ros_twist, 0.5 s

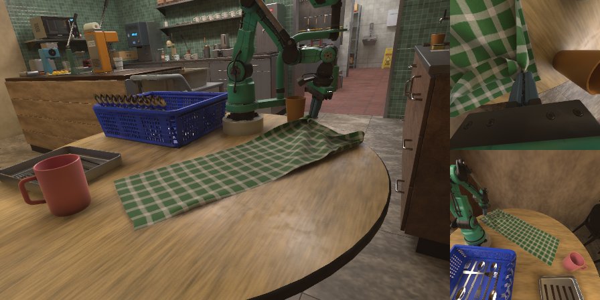R 136 194 67, -26 -7 -96, -95 -14 26, 2. Camera 868 -243 278, -91 18 -36, 22 97 -8

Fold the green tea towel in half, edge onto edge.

twist: {linear: {x: -0.041, y: 0.020, z: -0.071}, angular: {x: 0.04, y: 0.02, z: 0.13}}
gripper: {position: 0.004}
